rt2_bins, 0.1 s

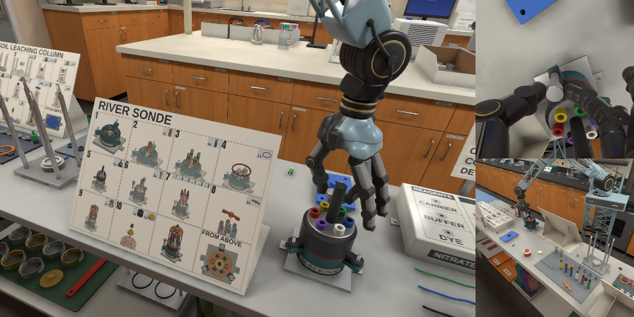R 497 -585 130, 0 0 -100, -66 -75 0, 19, tips 0 -22 176, 30 95 176, 0 20 177, -30 97 176. Base. Camera 3 -413 480, 86 6 -51, 11 -99 6

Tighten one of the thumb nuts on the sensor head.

0 128 128 128 128 128 128 247 128 127 128 128 128 128 128 129 129 128 128 128 128 128 128
